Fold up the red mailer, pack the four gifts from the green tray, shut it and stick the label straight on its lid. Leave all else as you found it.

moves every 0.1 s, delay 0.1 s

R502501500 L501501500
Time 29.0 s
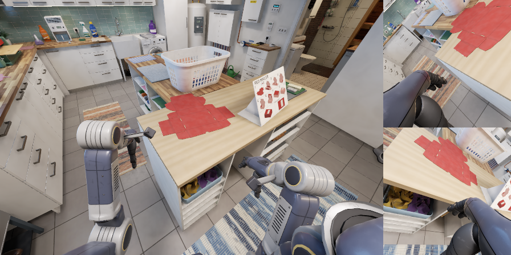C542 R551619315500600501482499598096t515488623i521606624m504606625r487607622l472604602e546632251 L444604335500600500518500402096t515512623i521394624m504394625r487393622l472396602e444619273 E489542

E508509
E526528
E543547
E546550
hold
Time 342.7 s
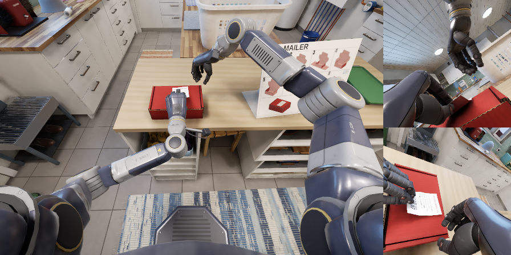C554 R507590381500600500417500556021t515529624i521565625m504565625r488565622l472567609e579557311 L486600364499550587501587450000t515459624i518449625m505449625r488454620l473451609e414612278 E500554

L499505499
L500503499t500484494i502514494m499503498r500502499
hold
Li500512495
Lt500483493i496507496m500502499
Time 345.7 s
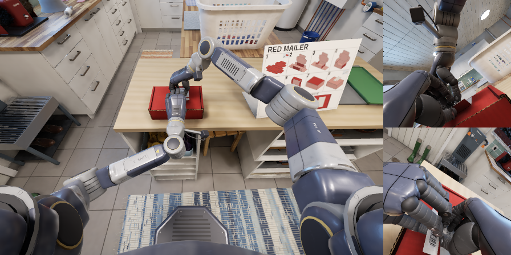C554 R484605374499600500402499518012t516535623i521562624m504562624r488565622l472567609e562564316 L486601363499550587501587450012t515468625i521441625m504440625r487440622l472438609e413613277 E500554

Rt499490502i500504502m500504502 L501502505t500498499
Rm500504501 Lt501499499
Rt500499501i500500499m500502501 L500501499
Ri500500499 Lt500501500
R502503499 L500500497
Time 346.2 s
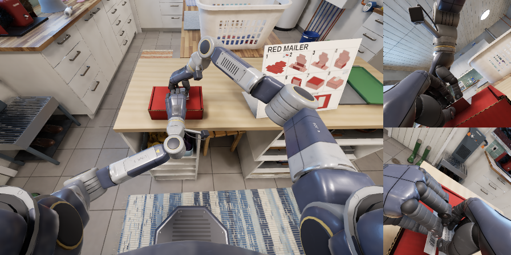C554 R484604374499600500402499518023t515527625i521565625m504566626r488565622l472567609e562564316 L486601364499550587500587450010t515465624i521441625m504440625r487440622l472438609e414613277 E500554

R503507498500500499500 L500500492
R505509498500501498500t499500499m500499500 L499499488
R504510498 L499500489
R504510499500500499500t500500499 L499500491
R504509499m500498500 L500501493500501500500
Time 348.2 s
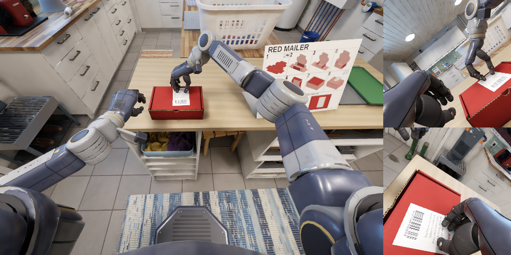C554 R485604383500600501402500520020t516528624i521564625m504563625r488565622l472567609e554561318 L447588343511578561485562423010t515466624i521441625m504440625r487440622l472438609e371573249 E500554

R502509500m500502501
R502507500t499500501
R502502499m500503501
R502498494
R502497479t499500500m500503501
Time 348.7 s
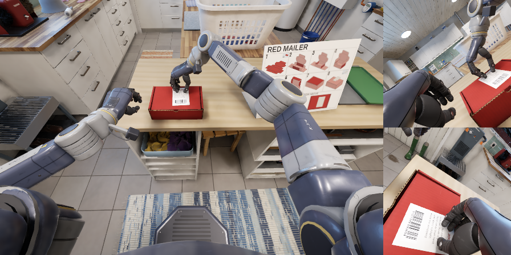C554 R485604383501600500402501520021t515529625i521565625m504564625r488565622l472567609e555561317 L447588344512579560486562422010t515466624i521441625m504440625r487440622l472438609e371573249 E500554

R503498463m500501500e536505494
R503499456m500499500
R502501461
R501504478
R500507493
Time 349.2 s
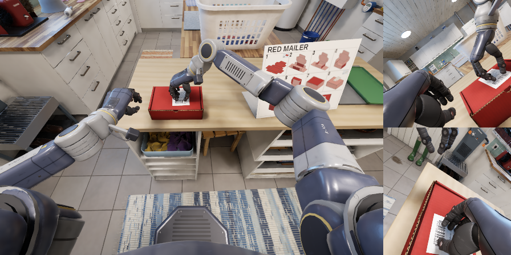C554 R485604365501600501402500520021t515529625i521565625m504565626r488565622l472567609e570565314 L447588343511579561486562423010t515466624i521441625m504440625r487440622l472438609e371573249 E500554

R500508498
R501507498
R501507498
R501507499t501500500
R501507499
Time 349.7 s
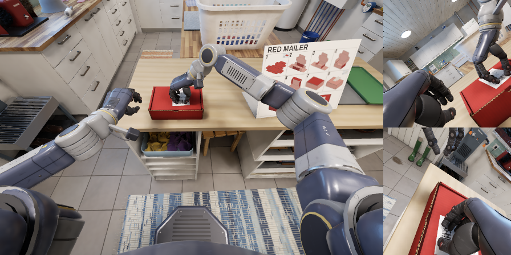C554 R485605365500600501402500520020t514529624i521565625m504564625r488565622l472567609e570566314 L447588344511579561486562423010t515466624i521441625m504440625r487440622l472438609e371573249 E500554

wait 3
Rm500502501
L502501499
hold
Rt502500500
hold
Ri500501501
Rm500503501 Lt500502500i500497500m500498500r500497500l500497500
R501503499 Lt500511500i500489500m500489500r500490500l500491500
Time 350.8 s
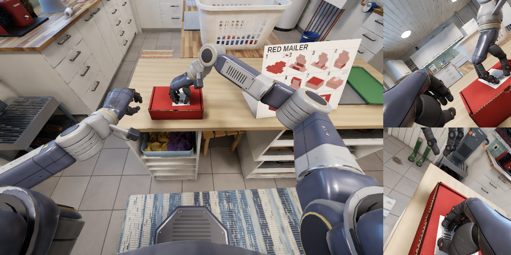C554 R485605365500600501402500520021t516529624i521564625m504564625r488565622l472567609e570566314 L447588344512579561486562423012t515467624i521439625m504439625r487438622l472436609e371573250 E500554

R502497499 Lt500519500i500481500m500485500r500481500l500482500
R502483498 Lt500525500i500475500m500480501r500476500l498477500
R503466497t499500500m500499500e501478503 Lt500525500i500476500m500478501r500480501l500480499
R516466490501504501500i500500499 Lm500481500r500484500l501488498
R533478481501508501500 Ll502494498
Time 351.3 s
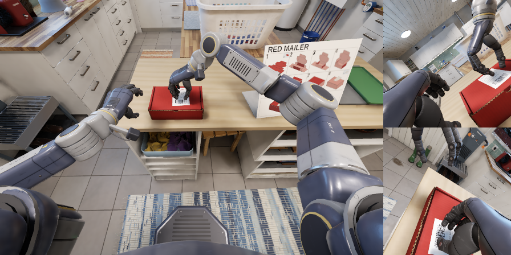C554 R490592362500600501403500524022t515529624i521565626m504566626r488565622l472567609e574560313 L447588343512579561486562422075t515499624i521408625m504409626r487409622l472410609e372573249 E500554

R544486477500511502500 Ll501496498
R546489476500511502500
R545490476501511501500e544497472
R544490476501511501500e540496470
R544489475500511501500e537499467
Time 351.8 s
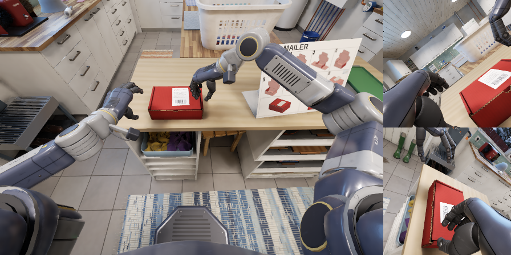C554 R511586350498600503409496542022t515529624i521565625m504565626r488565622l472567609e598560298 L447588343512579561486562422078t515500624i521407625m504406625r487406622l474409608e371573249 E500554

R544489475500511502500e533501465
R544489476500511502500e531501462
R545490476500511501500e528501460
R544490476500511501500e525500458
R543489476500511501500
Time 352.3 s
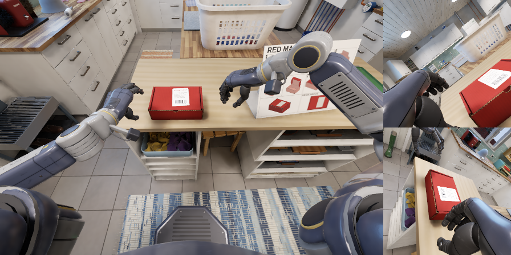C554 R535580337495600505420493560022t515529624i521565625m504565626r488565622l472567609e615562276 L447588343512579560486562422078t515500624i521407625m504406625r487406622l474409608e371573249 E500554

R544489476500511501500
R543490476500510501500
R530493482500507501500
R513497492e504497486
Re501495499
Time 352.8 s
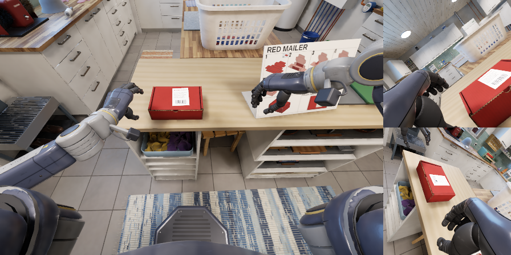C554 R552576328494600507430491571022t515529624i521565625m504565626r488565622l472567609e621565258 L447588344511579561486562423078t515500624i521407625m504406625r487406622l474409608e371573250 E500554

R499501501
hold
hold
hold
L500500497
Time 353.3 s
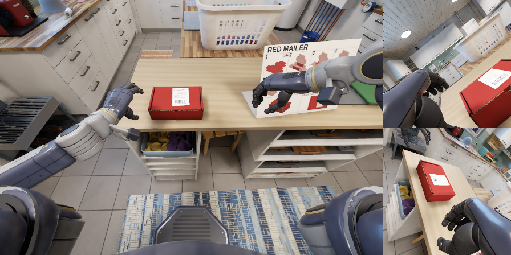C554 R552576328494600506430491571022t515529624i521565625m504565626r488565622l472567609e621564258 L447588344511579561486562422078t515500624i521407625m504406625r487406622l474409608e371573250 E500554

hold
hold
hold
hold
hold
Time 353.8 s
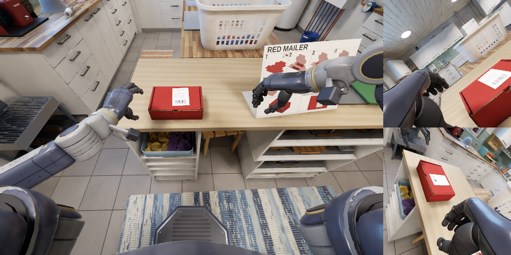C554 R552576328494600506430492571022t515529624i521565625m504565626r488565622l472567609e621564258 L447588343511579561486562422078t515500624i521407625m504406625r487406622l474409608e371573249 E500554

hold
hold
hold
hold
hold
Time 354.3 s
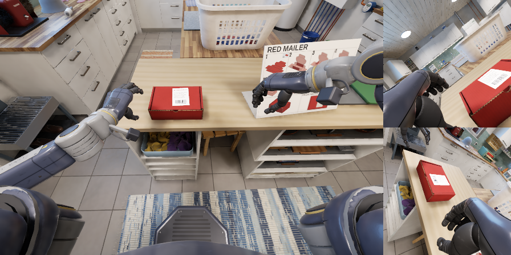C554 R552576328494600506430492571022t515529624i521565625m504565626r488565622l472567609e621564258 L447588343511579560486562422078t515500624i521407625m504406625r487406622l474409608e371573249 E500554

done
